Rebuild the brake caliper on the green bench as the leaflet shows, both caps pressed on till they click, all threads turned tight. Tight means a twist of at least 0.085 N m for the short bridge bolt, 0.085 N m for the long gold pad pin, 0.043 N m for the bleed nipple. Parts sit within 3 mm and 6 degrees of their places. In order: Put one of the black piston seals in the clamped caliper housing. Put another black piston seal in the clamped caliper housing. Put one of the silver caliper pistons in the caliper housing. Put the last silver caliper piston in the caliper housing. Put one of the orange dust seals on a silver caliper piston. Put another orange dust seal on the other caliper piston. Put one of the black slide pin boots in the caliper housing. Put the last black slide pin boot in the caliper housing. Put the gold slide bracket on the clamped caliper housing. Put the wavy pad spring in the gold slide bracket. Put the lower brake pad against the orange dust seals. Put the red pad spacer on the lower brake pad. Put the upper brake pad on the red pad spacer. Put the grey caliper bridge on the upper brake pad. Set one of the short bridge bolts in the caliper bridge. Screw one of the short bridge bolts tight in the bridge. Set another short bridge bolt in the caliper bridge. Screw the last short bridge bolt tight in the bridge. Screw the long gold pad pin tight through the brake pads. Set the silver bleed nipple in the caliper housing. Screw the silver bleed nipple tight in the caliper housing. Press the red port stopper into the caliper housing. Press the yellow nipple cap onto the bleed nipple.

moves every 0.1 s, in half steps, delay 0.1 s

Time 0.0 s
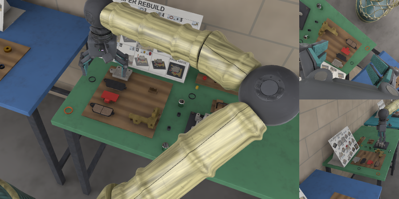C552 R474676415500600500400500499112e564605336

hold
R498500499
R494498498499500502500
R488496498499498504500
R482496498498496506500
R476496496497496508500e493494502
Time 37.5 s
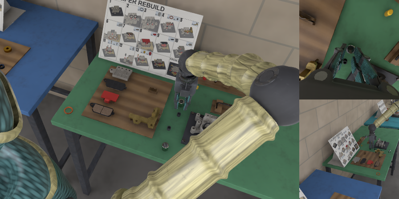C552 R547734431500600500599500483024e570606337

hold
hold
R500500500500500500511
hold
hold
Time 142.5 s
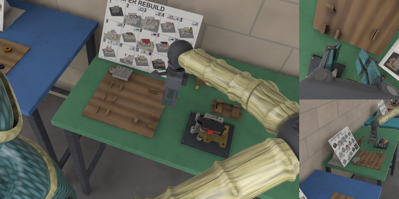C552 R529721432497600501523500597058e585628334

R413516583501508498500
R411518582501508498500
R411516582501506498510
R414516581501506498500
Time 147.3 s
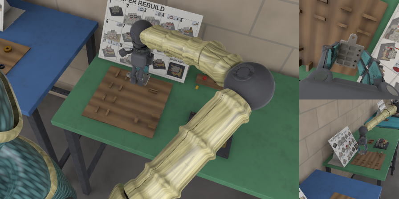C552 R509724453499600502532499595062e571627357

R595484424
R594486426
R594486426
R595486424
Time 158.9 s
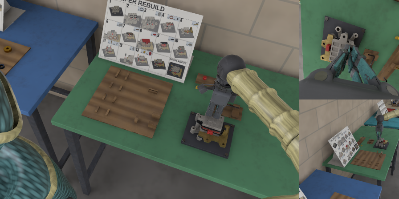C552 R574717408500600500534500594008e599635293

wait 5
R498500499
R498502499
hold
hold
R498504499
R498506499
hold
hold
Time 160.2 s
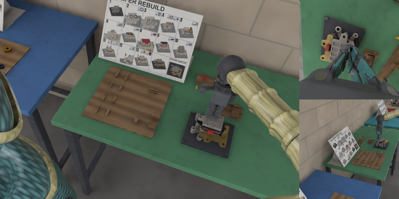C552 R574717408500600500534500594008e599635293

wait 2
R497506501
hold
R500506500
R501506498
hold
R499506497
R497506497
hold
R496508499
R494508498
R494506500
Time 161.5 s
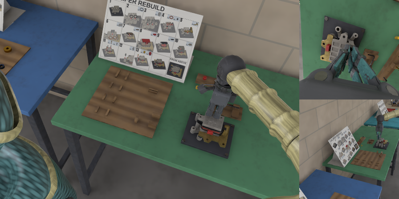C552 R574717408500600501534499594008e600635293

R496506501
hold
R495506503
R497506503
hold
R499506504
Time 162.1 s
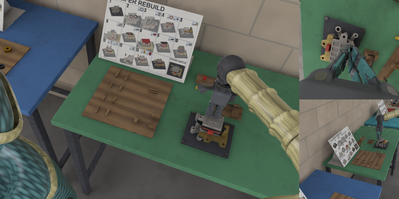C552 R574717408500600500534500594008e599635294

R501506504
R501506503
hold
R504506501
hold
R504506499
R503506497
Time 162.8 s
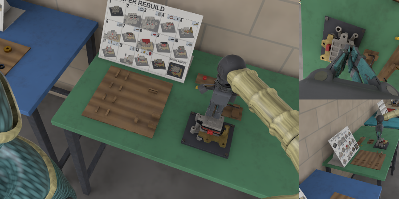C552 R574717408499600500533500594008e600635294

R503508497
R504508495
R502506494
R500508494
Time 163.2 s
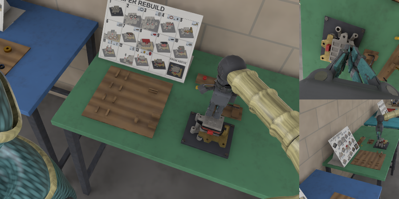C552 R574717408499600501534499594008e600636293

R499508491
R498508493
R497508495
R498508499496500499500
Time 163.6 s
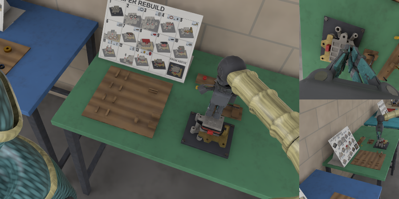C552 R574717408500600502534499594008e600636292

R499508502496502499500
R499508504498504499500
R501506504
hold
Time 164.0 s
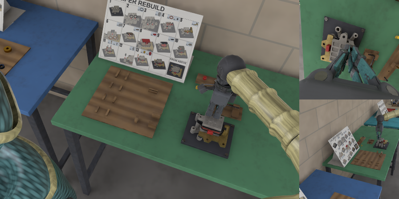C552 R574717408500600500536500593008e599635294

R501508504
R501508503500498500500
R499506502
R498506506
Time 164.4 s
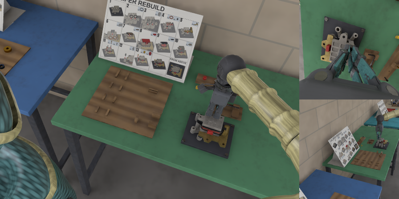C552 R574717408500600500535500594008e599635294

hold
R497506508
R497506509
R499500502500500500500
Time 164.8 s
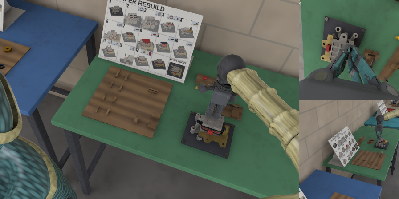C552 R574717408500600499534501594008e599635294

hold
hold
hold
hold
R499500502
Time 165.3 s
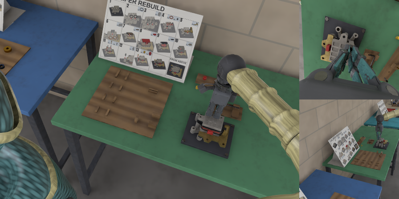C552 R574717408499600499534501594008e599635294

hold
hold
hold
R499500502500500500510
R499500502500500500504
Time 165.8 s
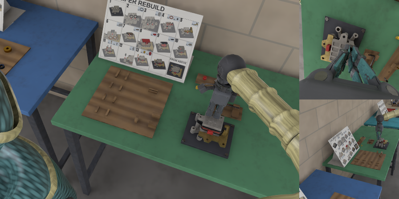C552 R574717408499600499534501594009e599635294

R498500499
hold
R500498500
R512500502501500498500
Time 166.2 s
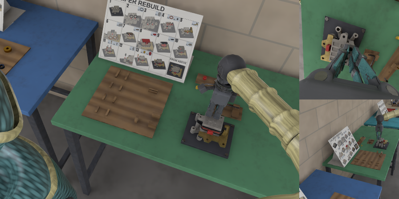C552 R574717408499600499534501594012e599635294

R516502503
R492502510503498499500
R468502514
R466502506
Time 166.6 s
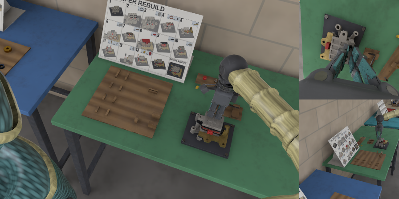C552 R574718409500600500533500594014e599635295

R484500490
R517498480500502500500
R540500482
R536500493
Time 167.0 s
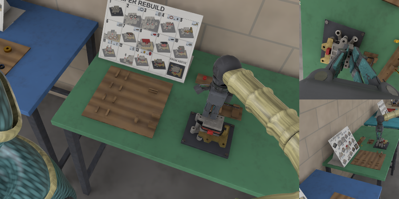C552 R574718408500600501534499594014e600635292

R511498510
R478498522
R458500520
R464498507
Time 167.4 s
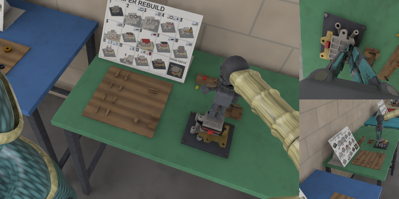C552 R574718409500600500533500594014e599634295

R484498490
R517500480
R539500484
R536500493
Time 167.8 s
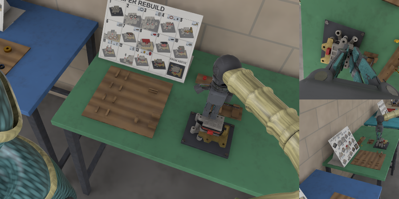C552 R573718408500600500534500594013e600635292

R514500509
R478498520
R458498520
R462498506
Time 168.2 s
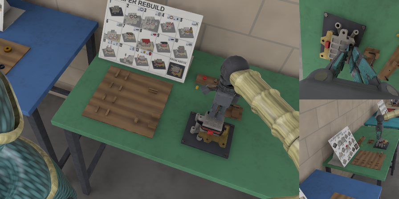C552 R574718409500600500534500594014e599634295

R486500491
R519500481
R537500483
R529500495
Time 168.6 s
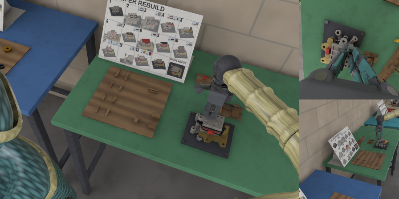C552 R574718408500600500534500594014e599635292

R507500511
R478498520
R463498517
R472498503
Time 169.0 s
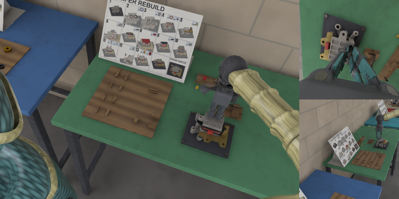C552 R575718409500600500534500594014e599634294

R494498487
R519500481
R533500484
R524500498
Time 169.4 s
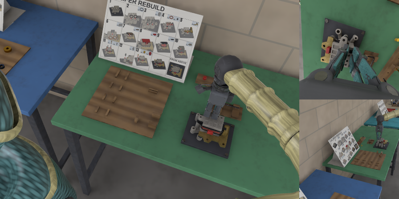C552 R574718408500600500534500594014e599635292

R506500513
R480498521
R465500518
R472500503
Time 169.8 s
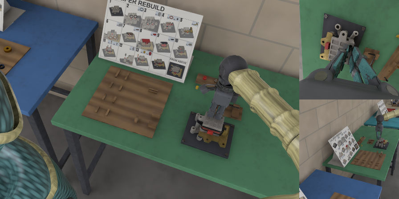C552 R574718409500600500534500594014e599634295

R491498489
R517498480e509516473
R533498484
R527498496
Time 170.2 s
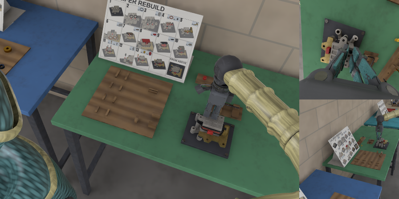C552 R574718408500600501534499594014e600636292

R506498513
R478500520
R463500517
R473502504
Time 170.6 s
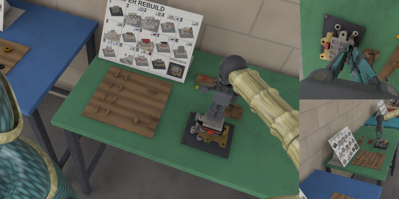C552 R574718409500600499534501594013e599634295

R493500489
R519500481
R533500484
R527500496
